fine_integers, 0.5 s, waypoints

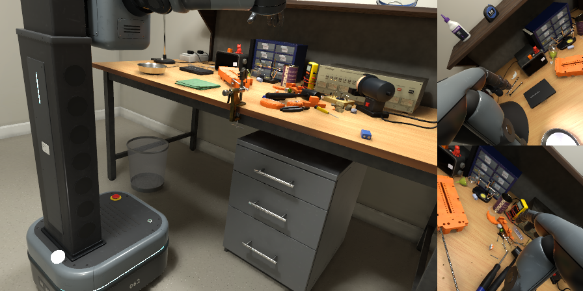R 550 -270 1040, 0 0 -100, 100 -2 0, 96, tips 16 -36 107, 32 129 107, 6 129 109, -20 128 106. L 524 294 1175, 0 0 -100, -100 0 0, 96, tips 17 13 122, 29 -106 123, 6 -107 125, -18 -107 121. Camera -538 -928 1044, 74 55 -38, 62 -78 10
55039,-27001,103976,22442,21983,3,9600,1648,-3624,10686,3173,12912,10684,560,12930,10927,-2022,12813,10624,52420,29397,117491,-22178,22234,-19,9600,1684,1263,12196,2906,-10598,12349,560,-10690,12459,-1799,-10703,12099

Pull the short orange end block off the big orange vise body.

56730,-24052,99891,23799,20458,45,9600,1659,-2739,11514,3023,12000,11520,560,12081,11637,-1934,11963,11328,51136,19405,113690,-21499,22680,-683,9600,1684,1263,12196,2906,-10598,12349,560,-10690,12459,-1799,-10703,12099
